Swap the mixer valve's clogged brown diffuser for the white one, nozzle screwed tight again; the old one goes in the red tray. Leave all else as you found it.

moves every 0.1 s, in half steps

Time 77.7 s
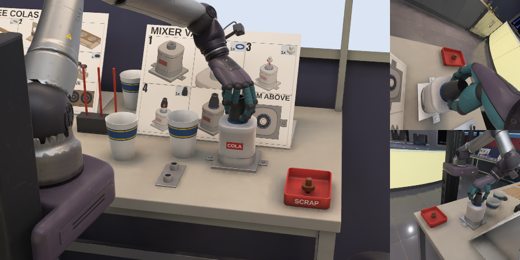C524 R528654603500600500567500426037t511521624i525573625m505572625r490543556l478542551e443566573

hold
R501500498
hold
Rt515522494i497488497
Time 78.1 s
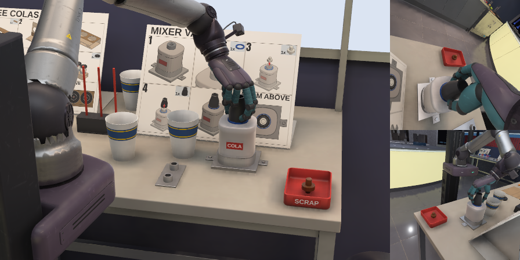C524 R528654603500600500567500426037t511521624i525573625m505572625r490543556l478542551e443565573

hold
hold
R503498500t509513498i498493499m500495499
Rt501501500i500499500m500499500
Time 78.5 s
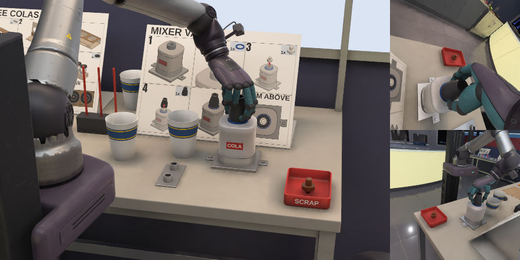C524 R528654603500600500567500426037t511520624i525573625m505572625r490543556l478542551e443565573

Rt500498500i500502500m500502500
R502498501t501497500i500504500m500504500
R502492501t502492500i500510500m500510500r500499502l500499501
R500484500t504479500i500520500m500522500l500499504
